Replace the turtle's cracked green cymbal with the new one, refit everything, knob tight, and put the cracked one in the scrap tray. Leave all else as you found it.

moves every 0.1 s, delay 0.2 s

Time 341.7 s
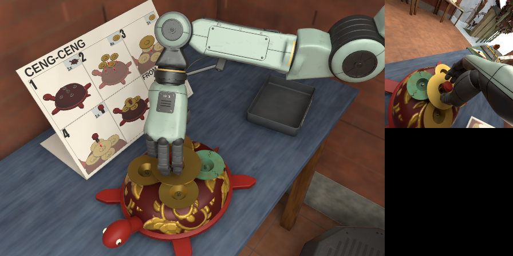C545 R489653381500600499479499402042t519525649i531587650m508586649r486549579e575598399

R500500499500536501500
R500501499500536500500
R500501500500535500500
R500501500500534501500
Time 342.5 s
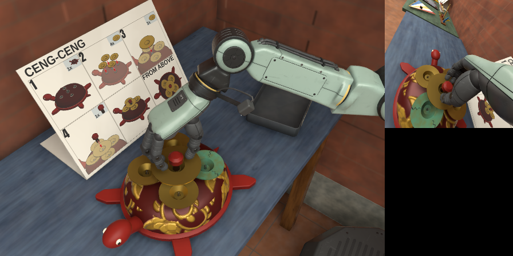C545 R489653382499600499404498471042t519525649i531587650m508586649r486549580e600616390

R499501500501532500500
R499500499501533500500
R500501499501533499500
R500501500501534499500
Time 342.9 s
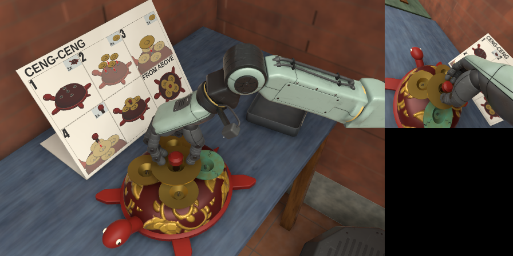C545 R490653382498600499402498520042t519525649i531587650m508586649r486549580e603618385

R499501500501535499500
R499500499501536499500
R500500499501537499500
R500500500501538499500
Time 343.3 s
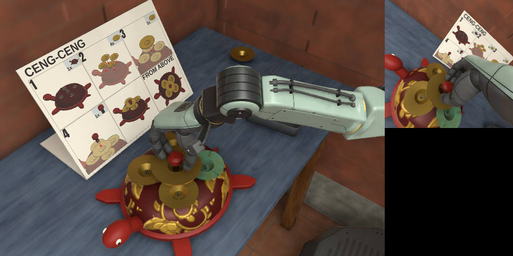C545 R490653381498600500425499566042t519525649i531587650m508586649r486549580e598615379

R500500500501538499500
R500499500501537498500
R500499499500534498500
R500499499500529499500
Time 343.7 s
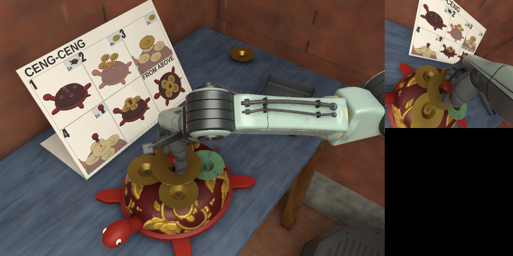C545 R490654381498600501473499596042t519525649i531587650m508586649r486549580e586606373

R500499500500526499500
R500499500500525499500
R501499500500523499500t500504500i500496500m500498501
R500499500500518499500t500507500i500492500m500494501
